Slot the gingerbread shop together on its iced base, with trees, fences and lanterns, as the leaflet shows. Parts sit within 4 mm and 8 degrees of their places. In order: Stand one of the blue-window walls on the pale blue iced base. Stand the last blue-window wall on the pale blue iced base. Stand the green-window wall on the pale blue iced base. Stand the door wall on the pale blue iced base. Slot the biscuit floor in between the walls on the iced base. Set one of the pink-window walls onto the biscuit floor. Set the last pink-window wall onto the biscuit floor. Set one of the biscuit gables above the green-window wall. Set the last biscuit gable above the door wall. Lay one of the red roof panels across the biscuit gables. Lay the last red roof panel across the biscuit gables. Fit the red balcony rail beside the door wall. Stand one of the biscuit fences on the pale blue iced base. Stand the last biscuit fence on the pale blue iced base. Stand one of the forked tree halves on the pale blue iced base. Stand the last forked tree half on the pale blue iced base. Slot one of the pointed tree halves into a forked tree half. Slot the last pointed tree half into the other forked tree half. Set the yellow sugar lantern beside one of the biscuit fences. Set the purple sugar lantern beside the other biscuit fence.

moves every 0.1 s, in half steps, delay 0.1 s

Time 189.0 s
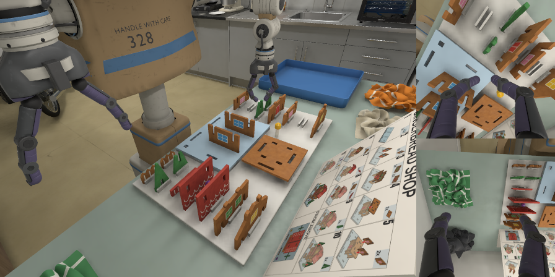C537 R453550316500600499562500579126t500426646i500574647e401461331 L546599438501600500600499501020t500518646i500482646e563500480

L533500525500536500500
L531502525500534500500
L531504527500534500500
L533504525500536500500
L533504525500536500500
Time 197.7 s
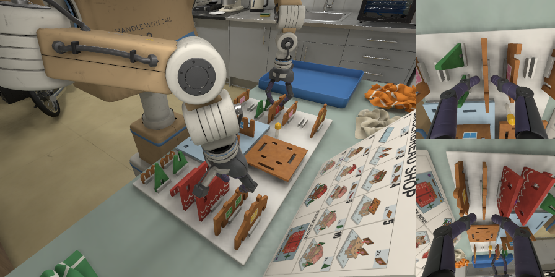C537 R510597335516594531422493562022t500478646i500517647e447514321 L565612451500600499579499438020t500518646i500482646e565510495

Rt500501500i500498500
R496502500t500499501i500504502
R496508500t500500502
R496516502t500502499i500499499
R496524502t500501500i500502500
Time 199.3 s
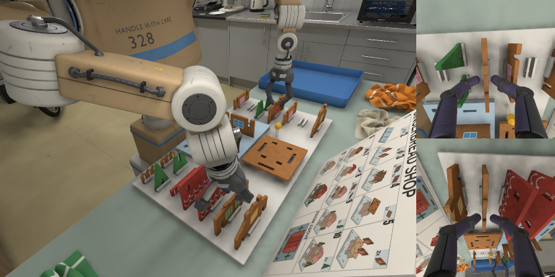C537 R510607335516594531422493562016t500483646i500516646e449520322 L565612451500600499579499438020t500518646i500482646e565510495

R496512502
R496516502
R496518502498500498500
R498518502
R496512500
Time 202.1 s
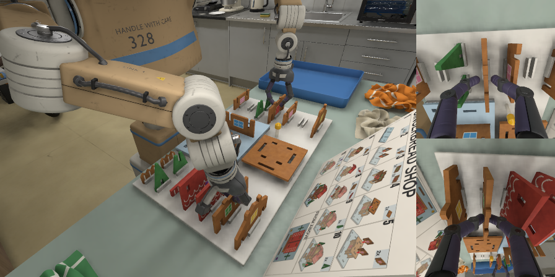C537 R510609335517594530422494562001t500492645i500510646e448521322 L565612451500600499579499438020t500518646i500482646e565510495

R502448510
R509446520
R521452537
R532460555502500502500
R542464569
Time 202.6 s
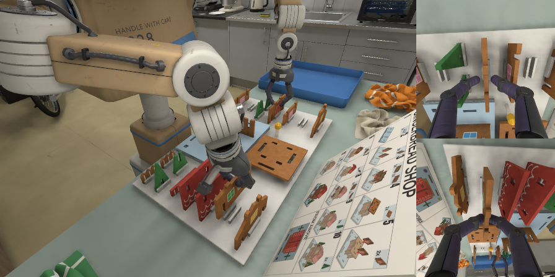C537 R514597340517594530422494562001t500492645i500510646e451514324 L565612451500600499579499438020t500518646i500482646e565510495

R546466575
R546466579
R542466579
R532470581500498500500
R520476583
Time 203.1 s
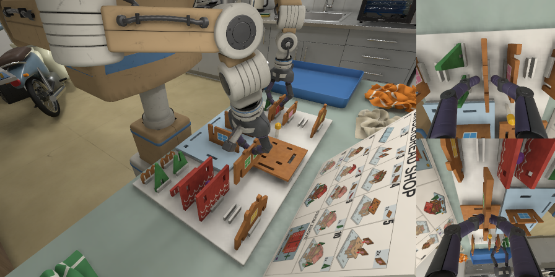C537 R526589359516594531422493562001t500492645i500510646e463511336 L565613451500600499579499438020t500518646i500482646e565510495

R507482590502500500500
R493488592
R485492594502500502500
R485492594
R485492592
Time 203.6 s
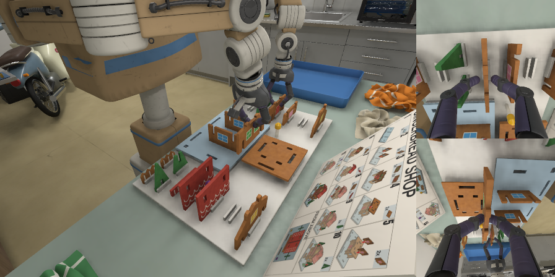C537 R527586383515594532422492562001t500492645i500510646e468512343 L565612451500600499579499438020t500518646i500482646e565510495

R484494588e521498533
R486502570
R489506552
R489512532
R491512522
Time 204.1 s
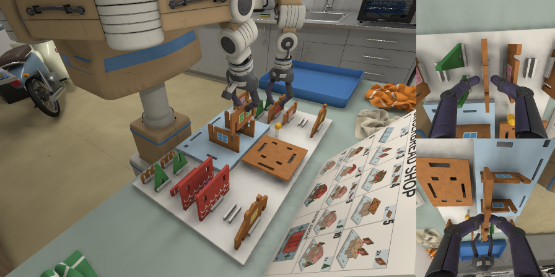C537 R525587401515594532422491561001t500492645i500510646e472513349 L565613451500600499579499438020t500518646i500482646e565510494

R494510512
R494506508
hold
hold
hold
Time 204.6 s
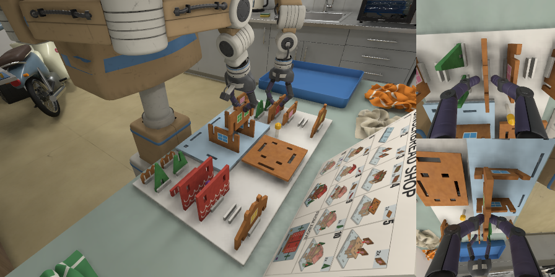C537 R524589404515594532422491561001t500492645i500510646e472514350 L565612451500600499579499438020t500518646i500482646e565510494

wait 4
R496496498
hold
R496496498
hold
hold
R496502500
R496508500
R496516500
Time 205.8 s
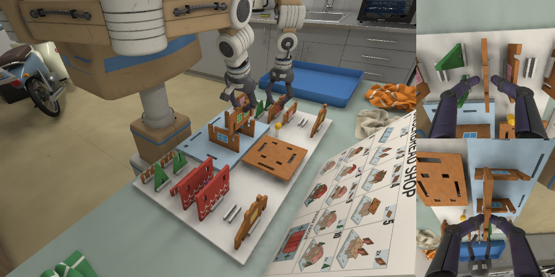C537 R524590404515594532422491561001t500492645i500510646e472515350 L565612451500600499579499438020t500518646i500482646e565510494

R496518498
R496518498498500500500
R496520498
R496520500
R496518500
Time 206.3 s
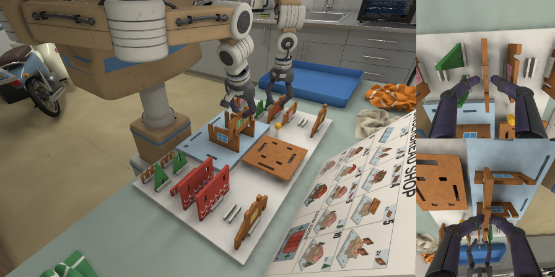C537 R524596403514594531422492561001t500492645i500510646e472518351 L565612451500600499579499438020t500518646i500482646e565510494

R496514500
R496512500
R496506500
hold
hold
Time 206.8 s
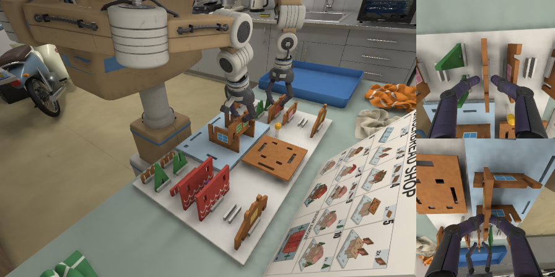C537 R524599404515594531422492561001t500492645i500510646e472520351 L565612451500600499579499438020t500518646i500482646e565510494

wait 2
R498500500
R498502500
R496504500
R496506500
R496510500t500520489i500467479
R496512500
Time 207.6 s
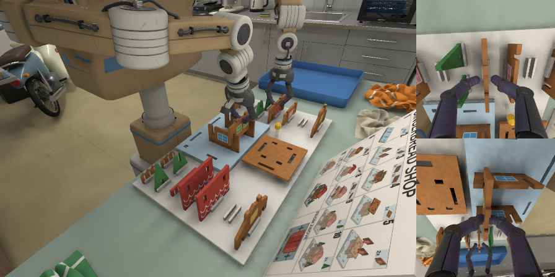C537 R524600404515594531422492561001t500492645i500510646e472521351 L565612451500600499579499438020t500518646i500482646e565510494

R496514500
R496514500
R498514500
R498512500
R496512500
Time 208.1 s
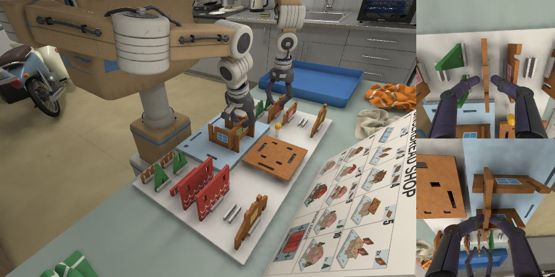C537 R524605404514594531422492561001t500492645i500510646e472524352 L565612451500600499579499438020t500518646i500482646e565510494

R496512500
R496512498
R496508498
R496504500
R498502500
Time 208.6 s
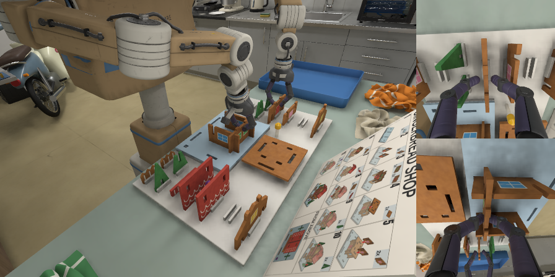C537 R524608404514594531422492561001t500492645i500510646e472526353 L565612451500600499579499438020t500518646i500482646e565510494

hold
R496500500
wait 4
Rt500515493i500474486
R496498500t500505498i500491496
Rt500499500i500501500
Rt500497500i500503500
Rt500495500i500504500
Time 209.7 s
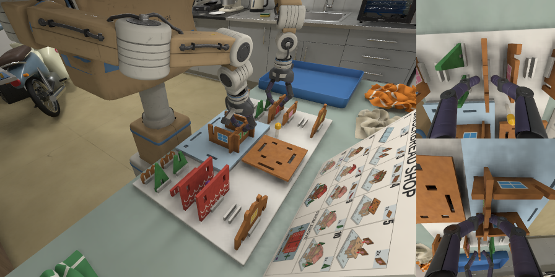C537 R524608404515594531422492561006t500490646i500512646e472526353 L565613451500600499579499438020t500518646i500482646e565510494

Rt500493500i500506500
Rt500494500
Ri500503500
hold
hold
R496492498
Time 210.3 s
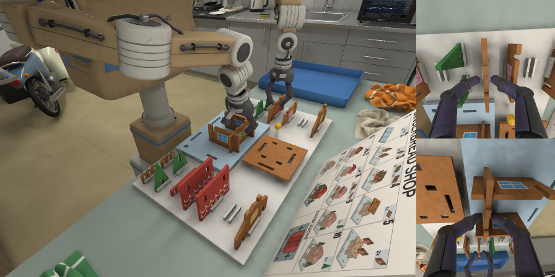C537 R524608404515594531422492561018t500482646i500517646e472526353 L565612451500600499579499438020t500518646i500482646e565510494

R496484498
R498470500
R498462498
R494456488
R489458474
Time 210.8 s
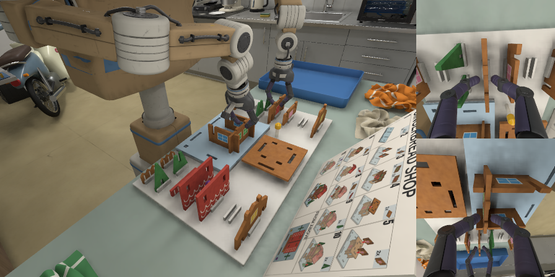C537 R524602403515594531422492562018t500482646i500517646e472522351 L565613451500600499579499438020t500518646i500482646e565510494

R485460450498500500500
R480464431498500498500
R476466419
R476468415500500498500
R475468411498500498500
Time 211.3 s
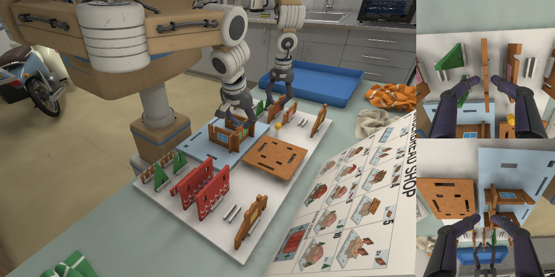C537 R520593385517594530422494562018t500482646i500517646e464516337 L565612451500600499579499438020t500518646i500482646e565510494

R475470411
R477470409498500498500
R479474409
R479480407498500496500
R481484404
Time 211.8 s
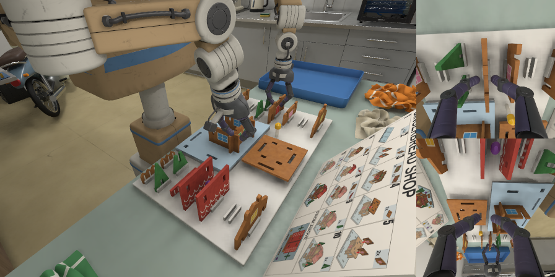C537 R515586362519594529422497562018t500482646i500517646e452511325 L565612451500600499579499438020t500518646i500482646e565510495

R481486402498500498500
R485488402498500498500
R485490410498500496500
R488490416
R490492436498500498500
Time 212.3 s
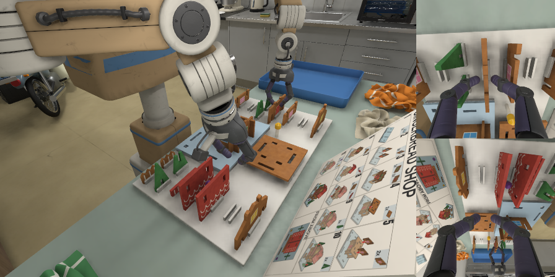C537 R511584338521594528421499562018t500482646i500517646e444508319 L565612451500600499579499438020t500518646i500482646e565510495

R493494458
R495496482
hold
hold
R496498502
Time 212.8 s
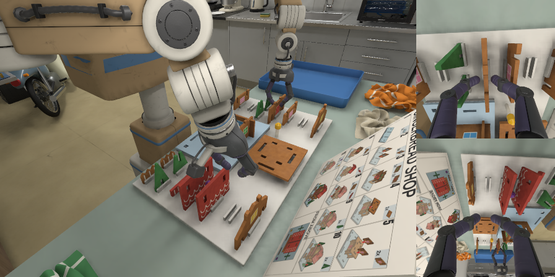C537 R511583332521594527421500562018t500482646i500517646e443508319 L565612451500600499579499438020t500518646i500482646e565510495

Lt500498500i500503500
Lt500496499i500507498
Lt500498500i500503500
Lt500494498i500508497
Lt500501501i500498501
Lt500495499i500507498
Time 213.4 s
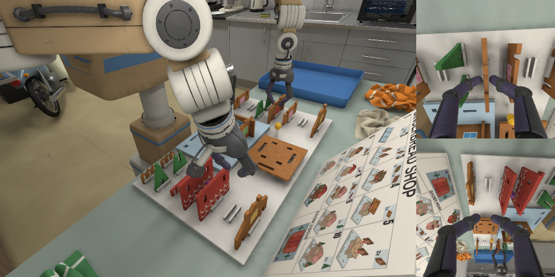C537 R511583332521594527422500562018t500482646i500517646e443508319 L565612451500600499579499438009t500513645i500488645e565510495

Lt500499501i500500502
Lt500497501i500501502
Lt500499500i500501500
Lt500490496i500515493
Lt500480490i500529484
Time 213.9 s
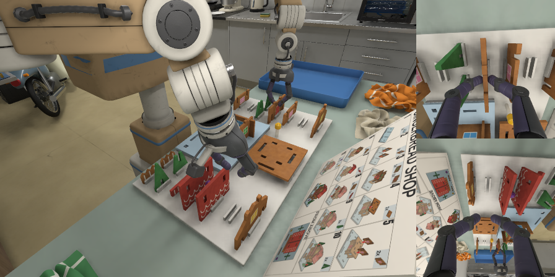C537 R511583332521594527422500562018t500482646i500517646e443508319 L565612451500600499579499438006t500511646i500489646e565510495

Lt500478488i500531482
Li500529483
hold
Li500529483
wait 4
L496496498
hold
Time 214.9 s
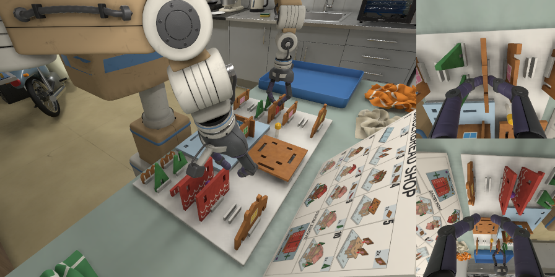C537 R511583332521594527422500562018t500482646i500517646e443508319 L565612451500600499579499438002t500509645i500491645e565510495

L496496500
hold
hold
L498492500
L498488500
L496478500
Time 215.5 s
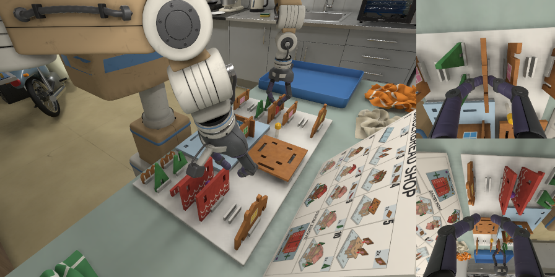C537 R511583332521594527422500562018t500482646i500517646e443508319 L565612451500600499579499438002t500509645i500491645e565509495

L496468502
L498456502
L498446500
L496436498
L492432496
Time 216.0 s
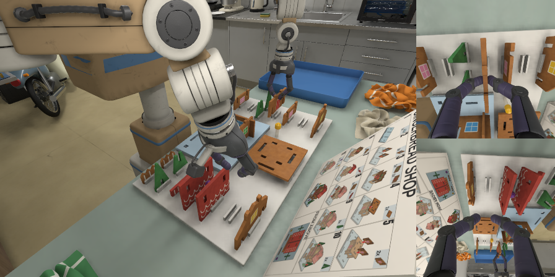C537 R511583332521594527422500562018t500482646i500517646e443508319 L565602451500600498579499438002t500509645i500491645e564503497

L480436489
L465446479
L445462464502500502500
L429470450
L416476446
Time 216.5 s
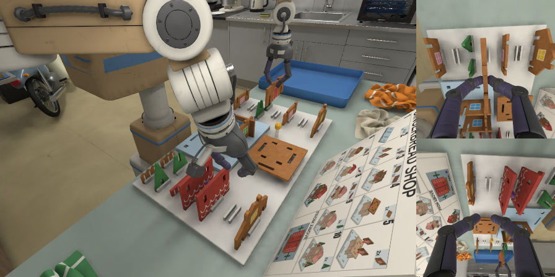C537 R511583332521594527422500562018t500482646i500517646e443508319 L556589445500600499579499438002t500509645i500491645e563496491

L412478444
L412484446e484484416
L411490448
L409496451
L409498453500500502500
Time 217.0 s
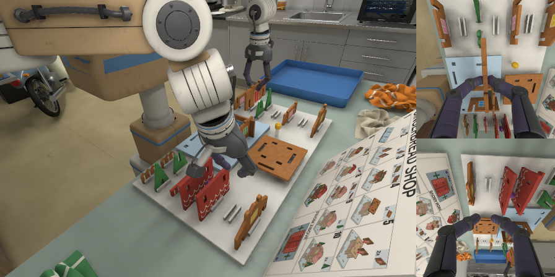C537 R511583332521594527422500562018t500482646i500517646e443508319 L534585431500600499579499438002t500509645i500491645e559493470

L411500454
L415500456500500502500
L423504460
L437506468e464504443
L455508477
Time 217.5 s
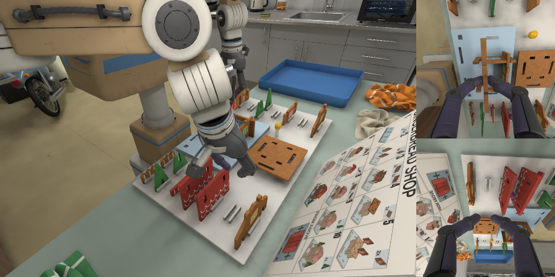C537 R510583332521594527422500562018t500482646i500517646e443508319 L513587420499600500579500438002t500509645i500491645e549494450

L472510487
L484508494
L492506498
L496502500
hold
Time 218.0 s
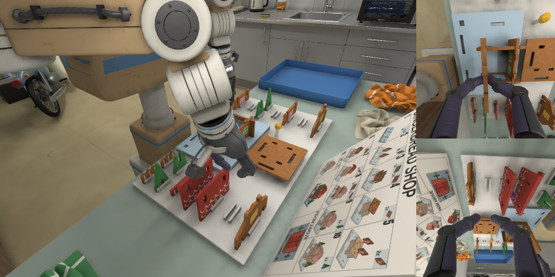C537 R511583332521594527422500562018t500482646i500517646e443508319 L507589416499600500579501438002t500509645i500491645e546496445

hold
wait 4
L502498504
hold
hold
hold
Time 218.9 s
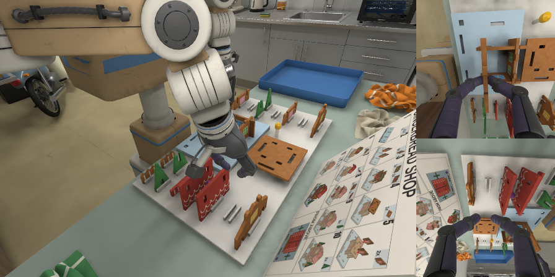C537 R511583332521594527422500562018t500482646i500517646e443508319 L508589416499600500579500438002t500509645i500491645e546496446

L498502504
L498508504
L498514504
L500518504
L500520504
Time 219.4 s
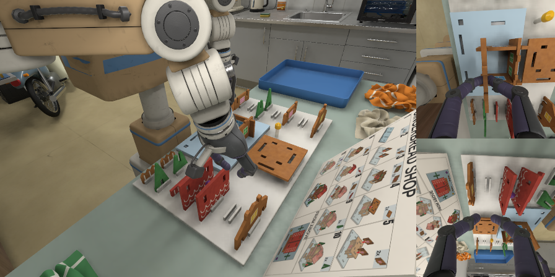C537 R510583332521594527422500562018t500482646i500517646e443508319 L508592417499600500579501438002t500509645i500491645e546498445

L500520502
L498520502
L498520502
L498516504
L500512504
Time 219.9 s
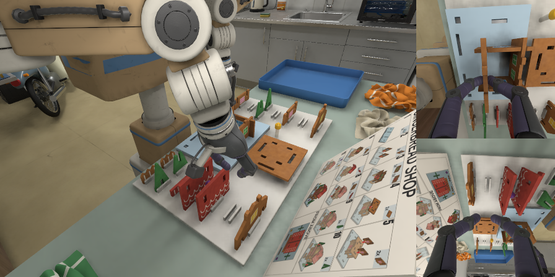C537 R510583332521594527422500562018t500482646i500517646e443508319 L508598417499600500579501438002t500509645i500491645e546503444

hold
hold
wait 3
L498500502
L498502502
L498504502
